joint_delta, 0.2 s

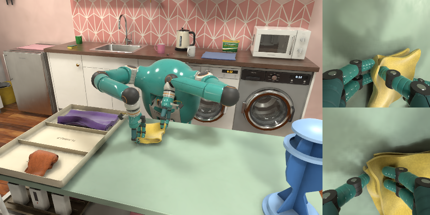R joints 131 38 -82 69 -67 94 60, 551 0 825, -21 5 -98, -98 -1 21, 19, tips 0 -19 145, 12 17 145, -12 19 146. L joints 120 59 -65 142 -106 100 108, 429 78 838, 49 -5 -87, 87 2 49, 3, tips 0 11 144, 12 -10 145, -12 -9 145. Torso joints 281. Base. Camera 1433 367 1408, -88 -26 -41, -29 96 1

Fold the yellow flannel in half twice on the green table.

R502493499481497504488519t500491501i500510502m500508500 L505504506491509499489521t500510501i500490501m500489501 B500500500
